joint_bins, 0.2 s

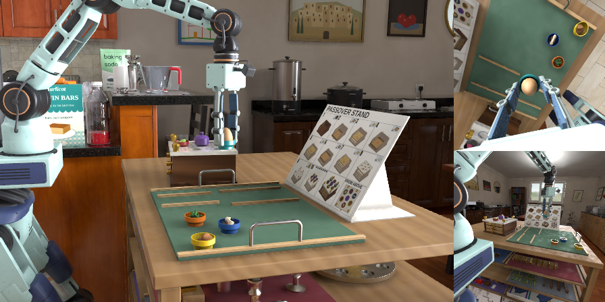R joints 14 33 -14 77 8 71 18, 547 -228 209, 0 0 -100, -73 -69 0, 50. Torso joints 376. Base. Camera 283 -1374 376, 22 96 -17, 97 -23 1

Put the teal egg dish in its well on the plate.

111 121 130 140 127 122 148 75 128 128 128 128
